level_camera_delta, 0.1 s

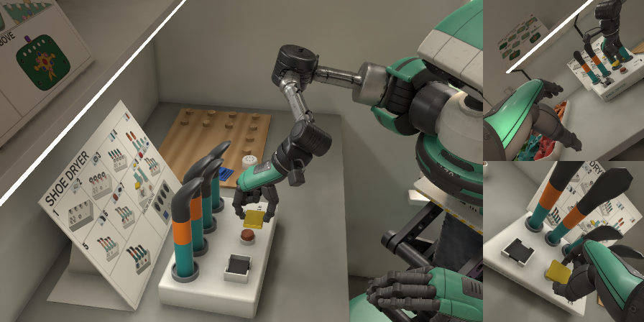R 31 674 832, 0 100 1, -99 0 17, 22, tips 15 21 124, 15 71 125, 6 45 62, -10 42 56, -22 42 51. L 252 604 520, -59 79 18, 75 62 -24, 96, tips 15 12 123, 21 -106 124, 4 -106 125, -13 -107 122, -28 -104 102. Base. Camera 806, 0 54 84, 100 -1 0

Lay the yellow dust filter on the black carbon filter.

R492501457499503501485t501510498i501490498m500499501r500500500l500500500 L500501500500500500500 B500500500
